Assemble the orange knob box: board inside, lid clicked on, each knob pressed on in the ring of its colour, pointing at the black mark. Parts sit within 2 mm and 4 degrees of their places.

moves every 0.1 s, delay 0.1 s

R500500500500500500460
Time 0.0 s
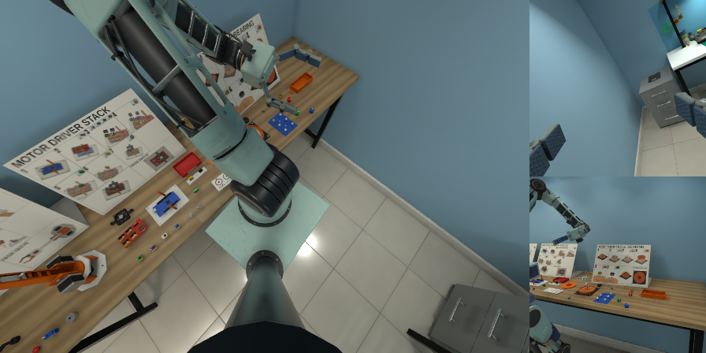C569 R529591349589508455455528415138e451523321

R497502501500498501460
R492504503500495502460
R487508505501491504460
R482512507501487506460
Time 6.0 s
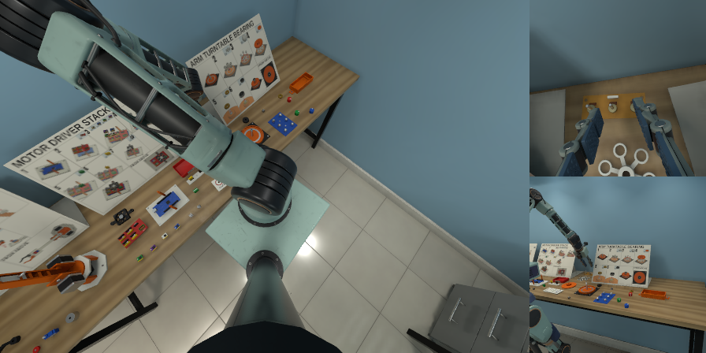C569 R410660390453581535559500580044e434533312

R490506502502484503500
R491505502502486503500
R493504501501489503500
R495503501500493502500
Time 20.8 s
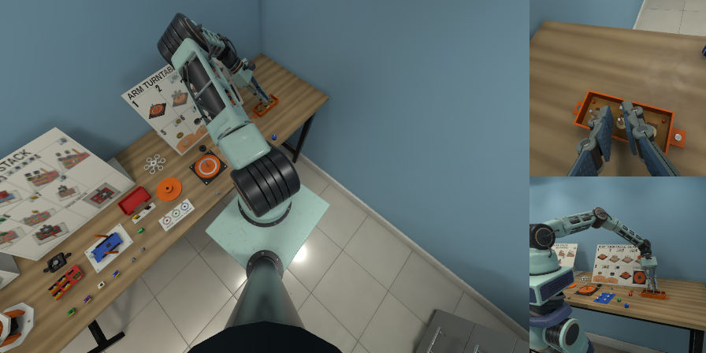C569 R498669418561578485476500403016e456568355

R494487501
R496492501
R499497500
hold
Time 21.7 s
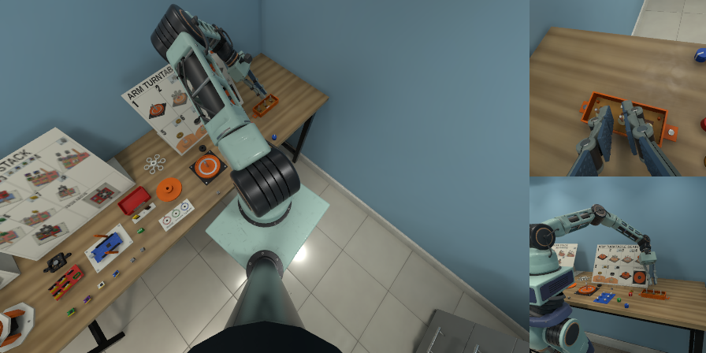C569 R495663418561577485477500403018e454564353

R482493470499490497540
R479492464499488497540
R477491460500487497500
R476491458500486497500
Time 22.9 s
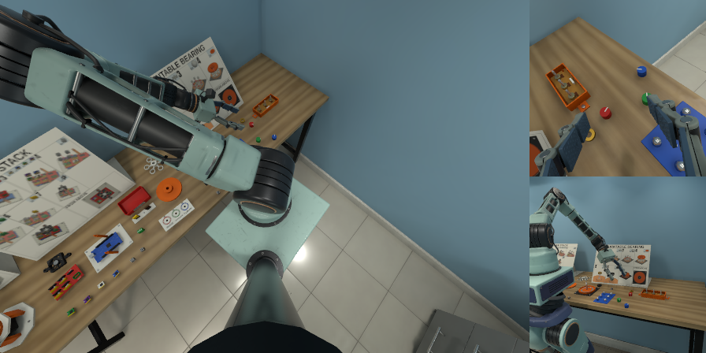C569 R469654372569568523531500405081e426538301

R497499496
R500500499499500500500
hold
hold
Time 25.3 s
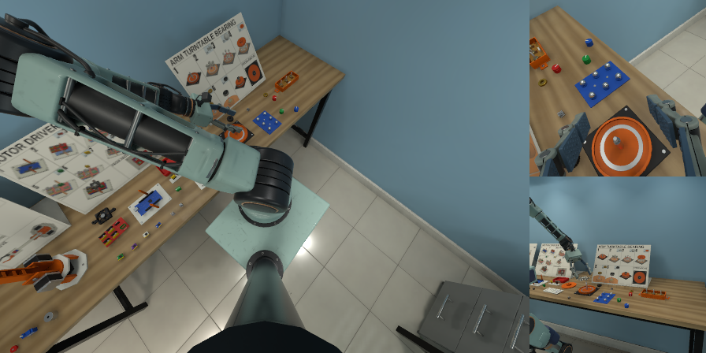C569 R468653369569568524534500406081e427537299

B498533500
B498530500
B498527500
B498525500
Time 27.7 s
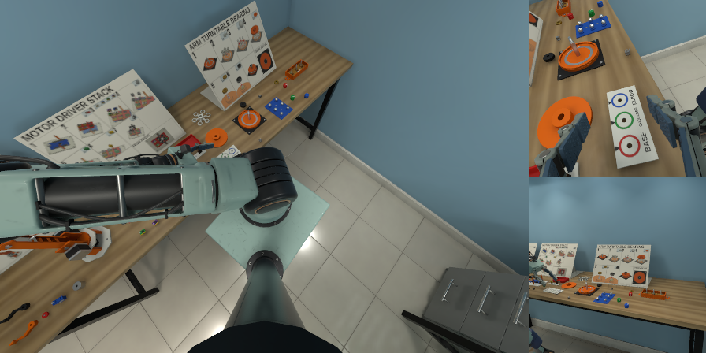C569 R449667337559560553567500426081e420548260

R499500500
R500500500
R501501500500500500495
R504507501
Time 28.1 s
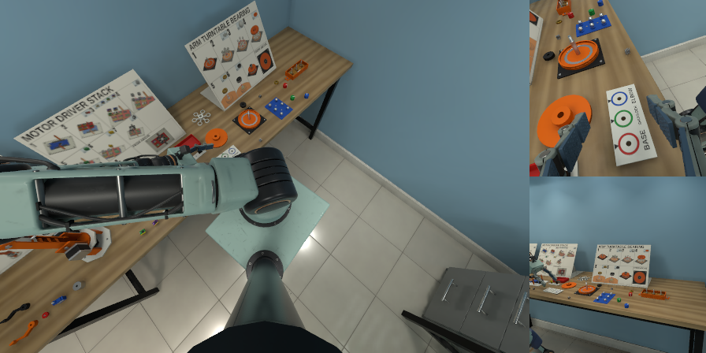C569 R448667337559561553567500425081e420548259

R508514503
R510520504
R510522504499500500500
R507518504
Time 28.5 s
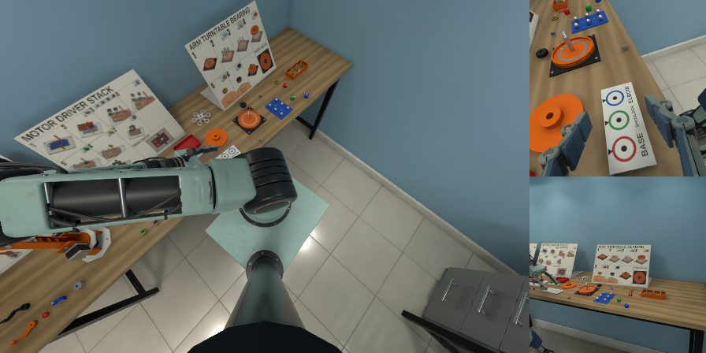C569 R452674339560560553567500425076e418554260

R504512502
R501507501
R500502500
hold
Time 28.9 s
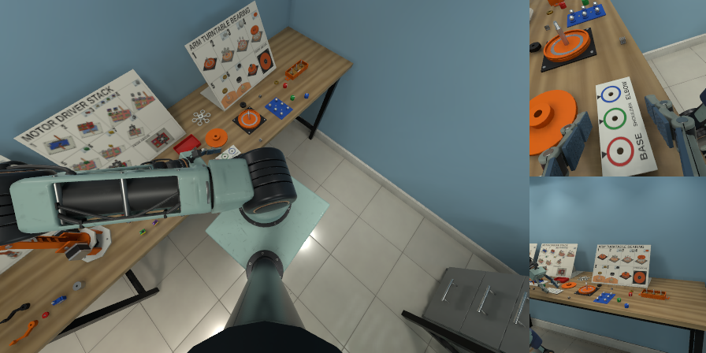C569 R453679340560561553566499425076e416559262

R500500500500500501469
hold
R500500500500500500500
hold
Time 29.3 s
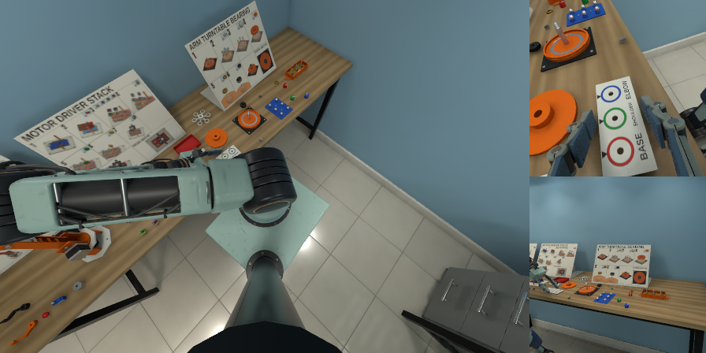C569 R453679340559561553566500425058e416559261

hold
hold
R500499500
R499493499
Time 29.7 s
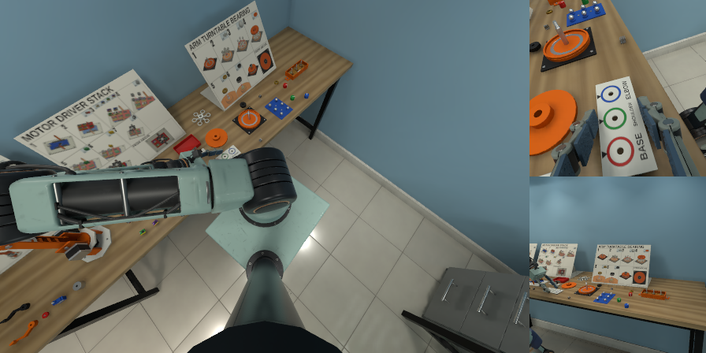C569 R453679340559561552566500425057e416559261

R498487498
R497483497
R497481497
R498484498
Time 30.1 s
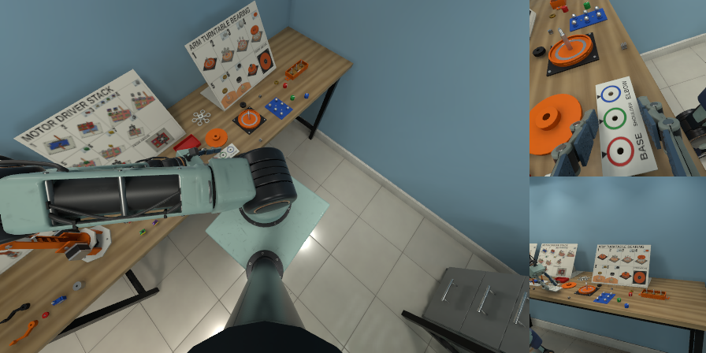C569 R452673339559561553567500425057e418554261

R499489499
R499494500
hold
hold
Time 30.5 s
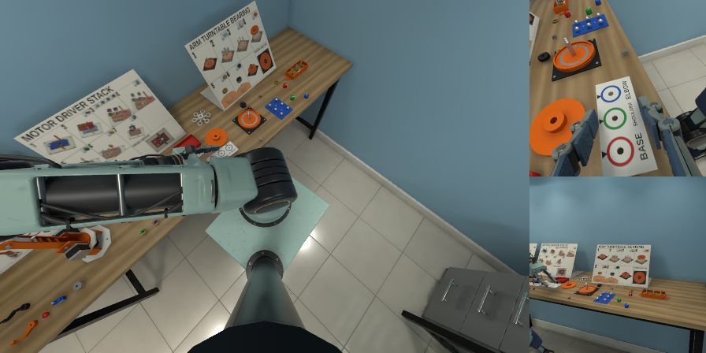C569 R452668338559561553567500425057e420549260

hold
R508498507
R516496514
R525495522
R531493529e496503511
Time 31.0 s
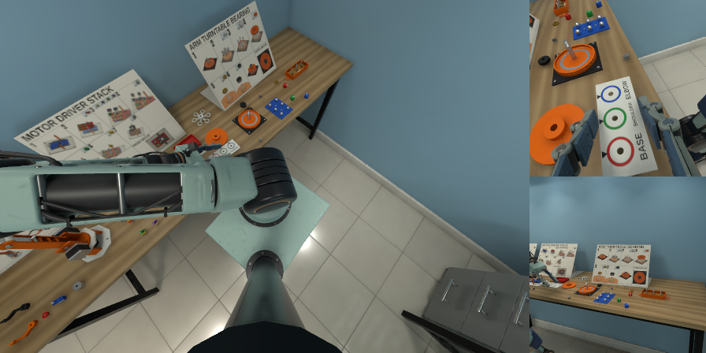C569 R455668341559561553567500425057e420549262

R536491533500499500500
R537491535
R537491535
R537492536
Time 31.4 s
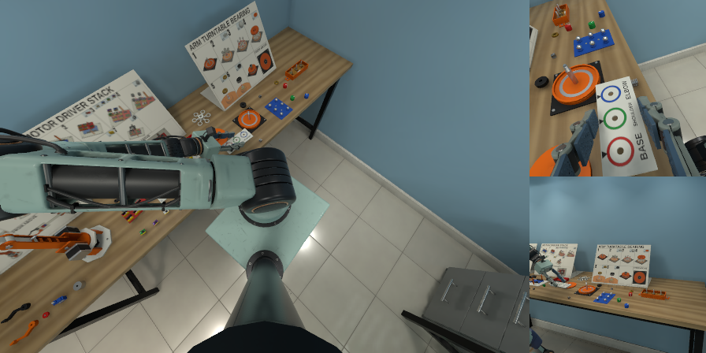C569 R470665356559562553567500426057e418550269

R536493537
R535493538500499499500
R534494539500498499500
R533494539
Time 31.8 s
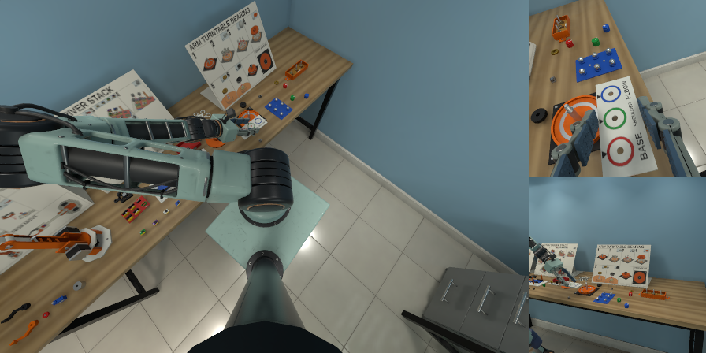C569 R486662372559561553567499426057e416555283

R532495540
R531496542501499500500
R531497542
R530497543
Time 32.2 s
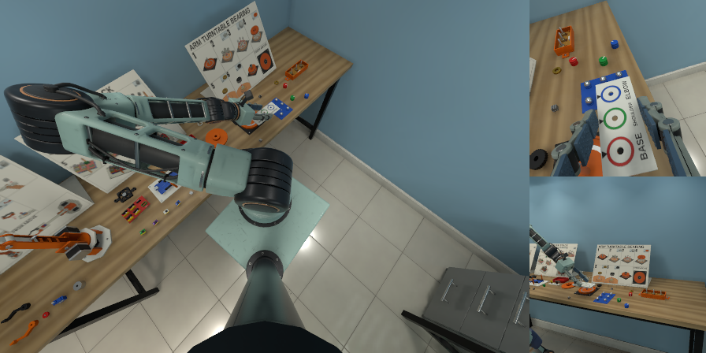C569 R500660390558561553568499427057e416562300

R530497543
R529498544500498500500
R528499544
R527500544
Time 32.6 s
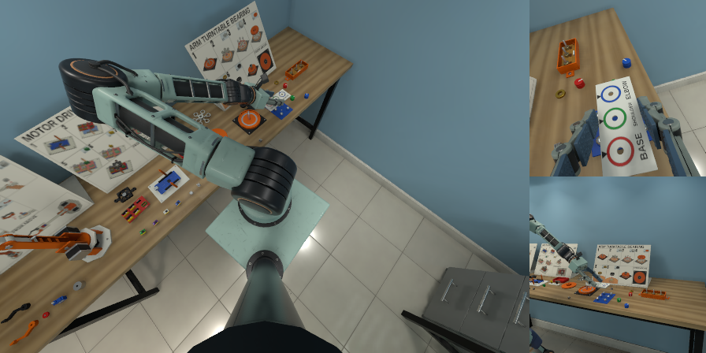C569 R514659409558561554569499427057e423566320

R526500545
R526500546501499500500
R524502546
R524503547500498500500
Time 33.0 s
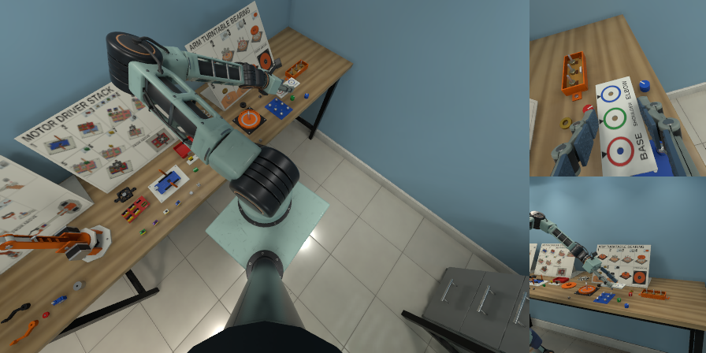C569 R526659428557561554569499428057e436566338

R523503547
R522504548
R520505548
R520504548
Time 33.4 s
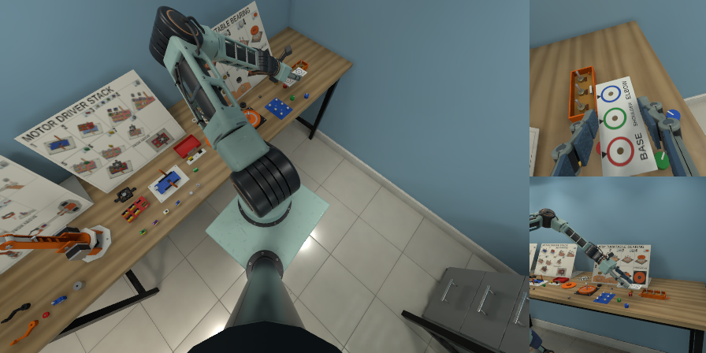C569 R536660449557561555570499429057e456564354

R519504545501498500500
R516503540
R511502530
R507500520
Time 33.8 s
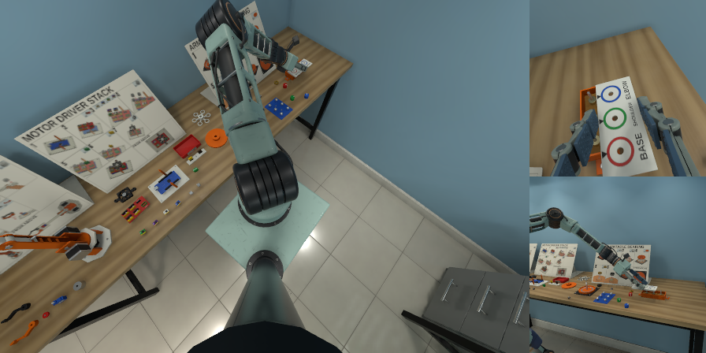C569 R545662468557561555571499429057e479566364

R503500510
R500500504
hold
hold
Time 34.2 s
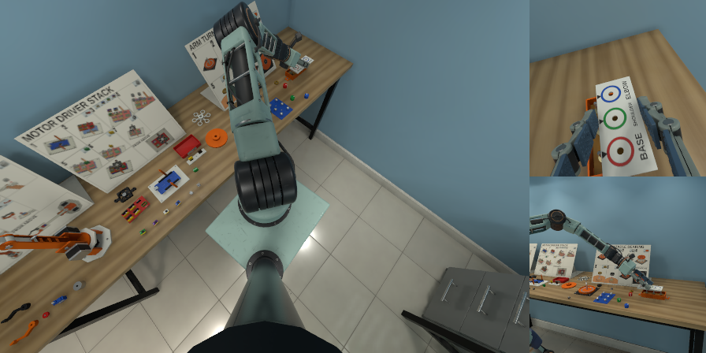C569 R547662473556561556571500430057e485569366

hold
hold
R499499500
hold
R499500500
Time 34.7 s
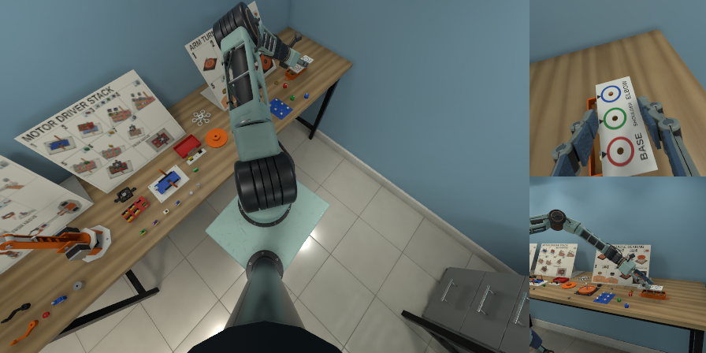C569 R547662473556561556571500430057e485569366

hold
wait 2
R498503505
R495506511
R494508514
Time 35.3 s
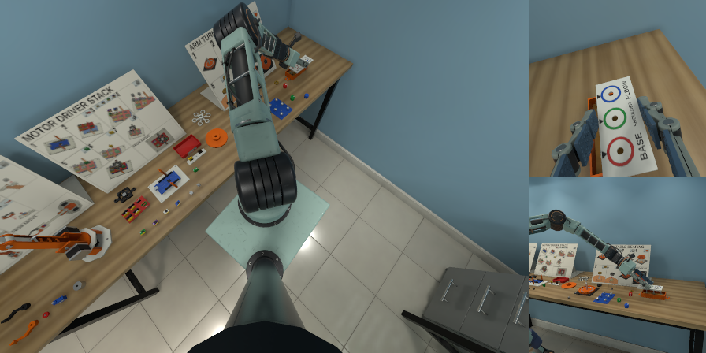C569 R546663474556561556571500430057e486570366

R494508515
R494506513500499500500
R496505510
R498505505
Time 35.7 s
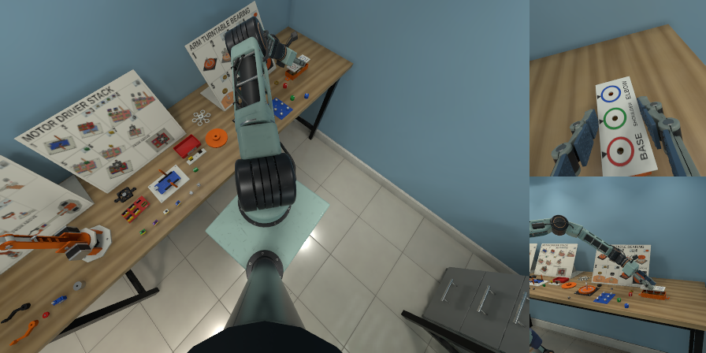C569 R544666480556561556571499429057e491577368

R500506501
R500506500
R499506500
R500506500
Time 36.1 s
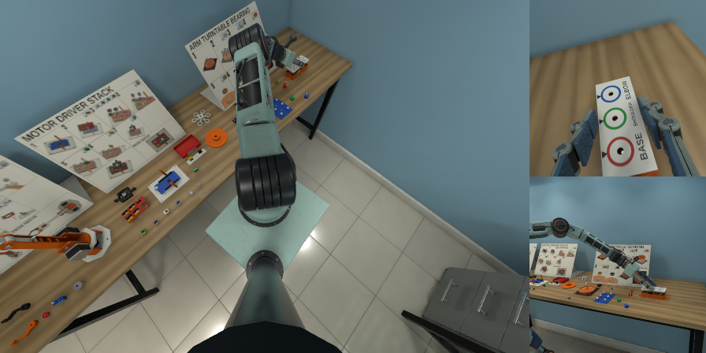C569 R543668481556561556571499430057e492580368

R500505500
hold
hold
hold
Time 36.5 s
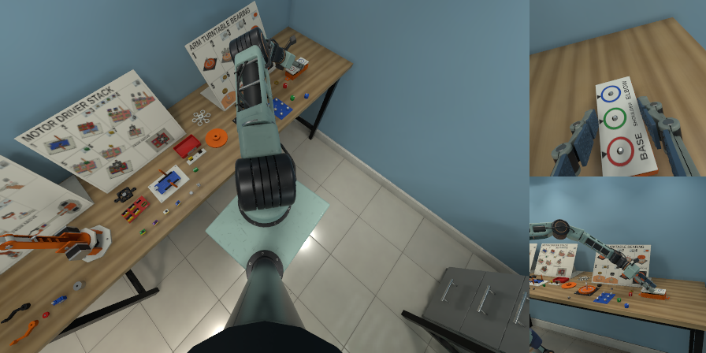C569 R543670481556561556571499430057e492582368

R500500500
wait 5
R501500499498500500500
R502500499496500499500
R501500499496499500500
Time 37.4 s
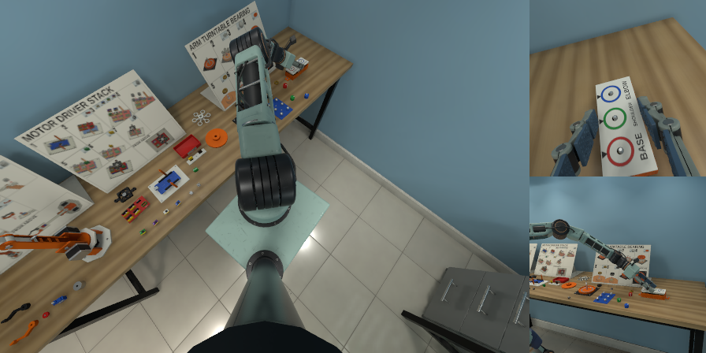C569 R543670481556561556571499430057e492581368

R500502499497500500500
R501502500498500500500
R500504500
R500503501
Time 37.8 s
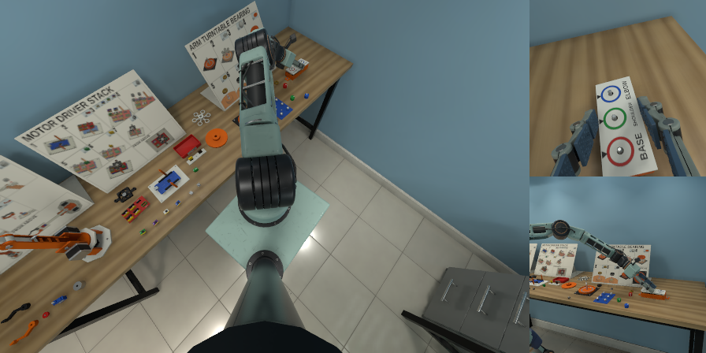C569 R544671481556564553571495430057e495582368

R500502502
R500501503
R500502502501500500500
R500501501502500500500
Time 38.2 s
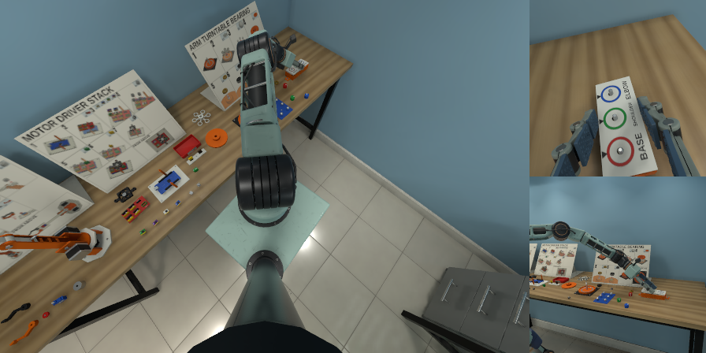C569 R544672482556564553572495430057e496584368

R500502501503499500500
R500503500503500500500
R500504500503500500500
R500504499502500500500
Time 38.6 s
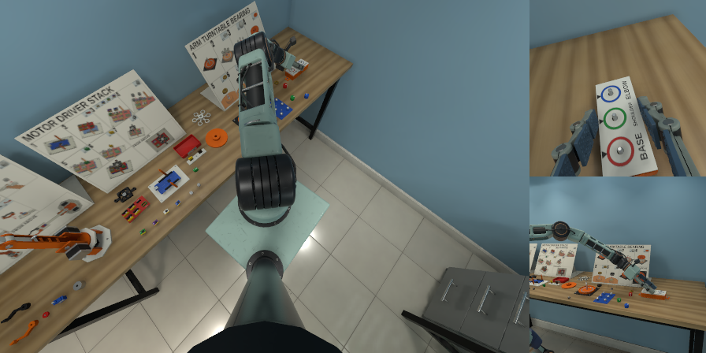C569 R544672482556562555571498430057e494584369

R500504499501500499500
hold
hold
R500506500
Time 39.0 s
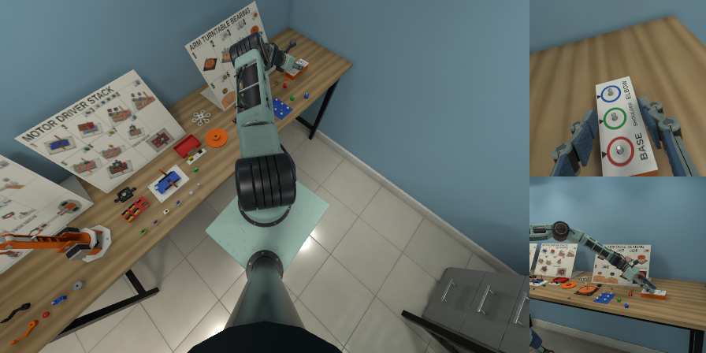C569 R544673481556560557571500430057e492584368

R500509500
R500512499
R500514499
hold
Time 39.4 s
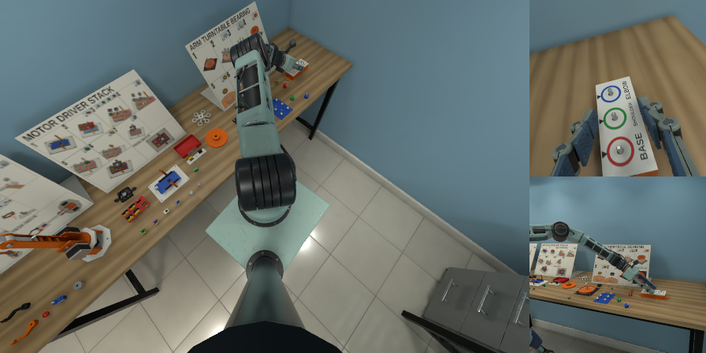C568 R544673482556560557571500430057e492585369

hold
R500509500
R500504499
R500500499
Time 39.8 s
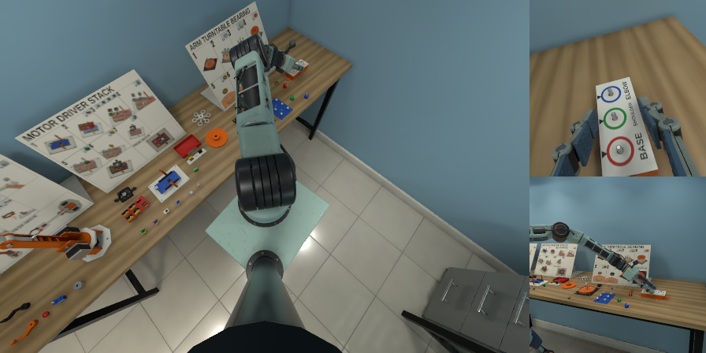C568 R544673482557559557571500430057e491585369

R500497499
R500496499
hold
hold
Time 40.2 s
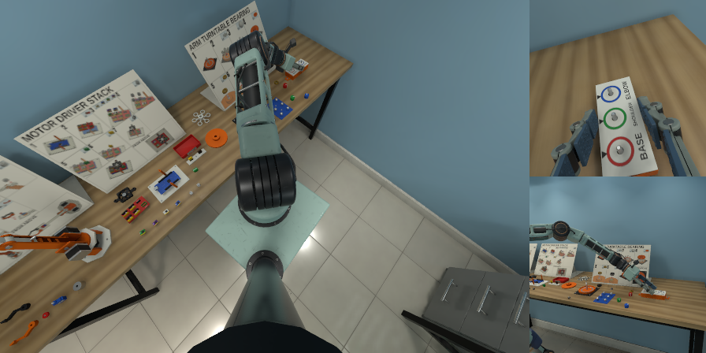C569 R544673481556560557571500430057e491584368

R500498499
R500500499500500499515
R500500499500500499511
R500500500499500500500
hold
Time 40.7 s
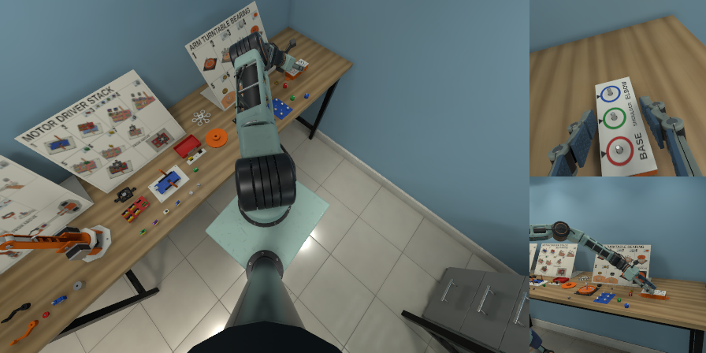C569 R544673481556560557571500430067e491584368

R500499500
R499494499
R498487498
R497482495
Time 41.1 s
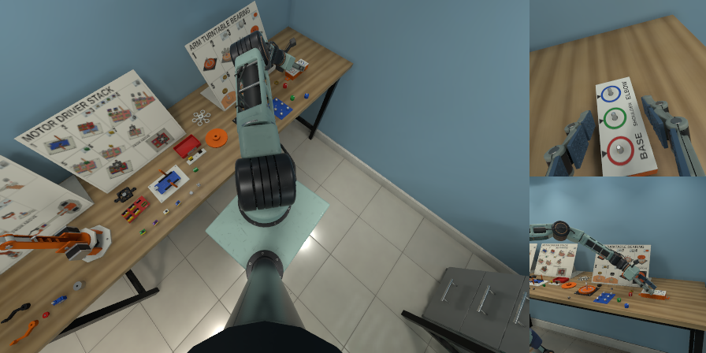C569 R543672481556561556571499430068e492583368

R495481494
R494484495
R496489495
R498494497
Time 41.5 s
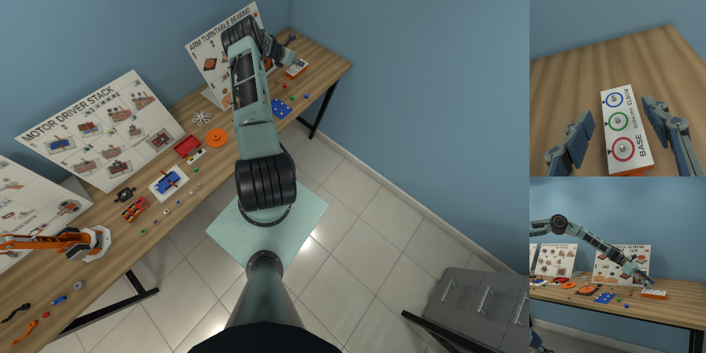C569 R541664479556561557571499430068e488574367

hold
hold
hold
R502506502500500500460
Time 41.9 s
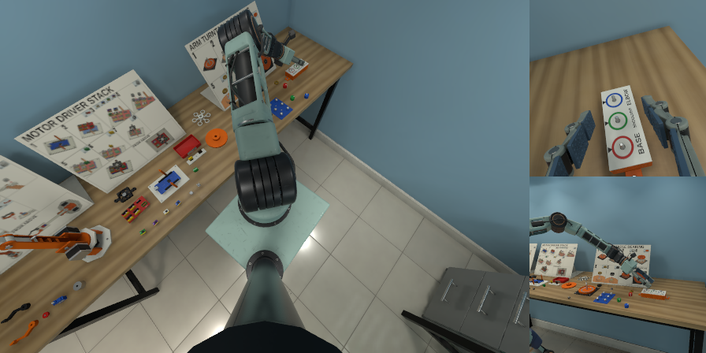C569 R541663478556561556571499430068e487572367

R503511505501500500500
R504514506
R503512505
R503511503
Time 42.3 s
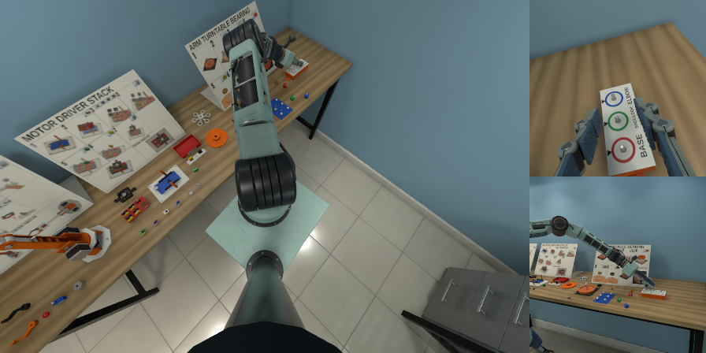C569 R542667480556560557571500430041e489577367

R502510503
R502509502
R502508502
R501508501
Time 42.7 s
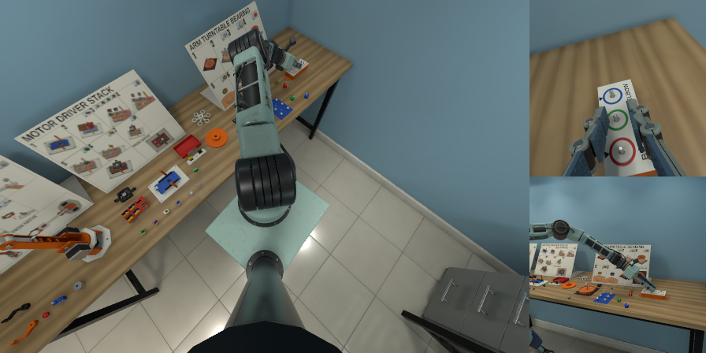C569 R543671481556560557571500430028e491582368

R501509500
R501512500
R501514499
hold
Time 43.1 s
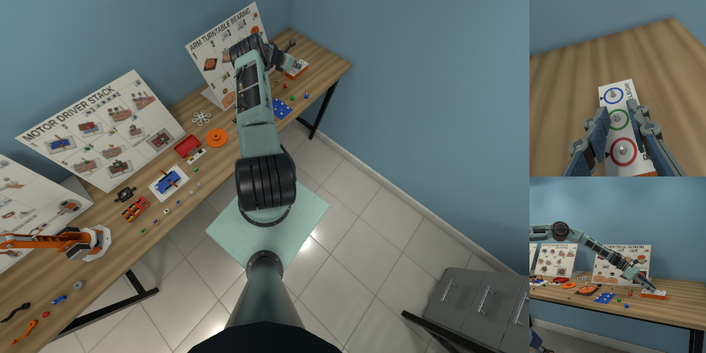C568 R543672482556559558571500430028e491585369

hold
R502508499
R502503499
R501496498
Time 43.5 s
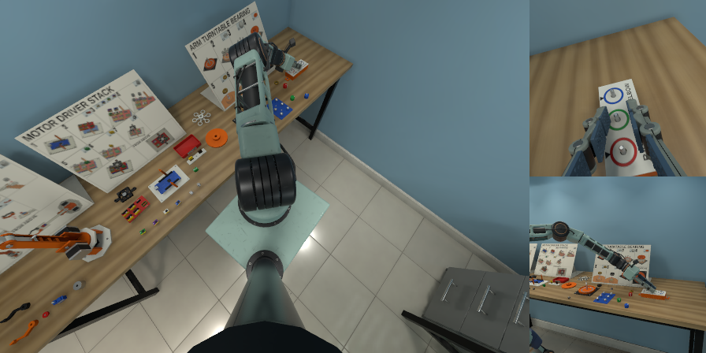C569 R543672482556559558571500430028e491585368

R499489497499500501524
R495481495
R493479493
R493483493
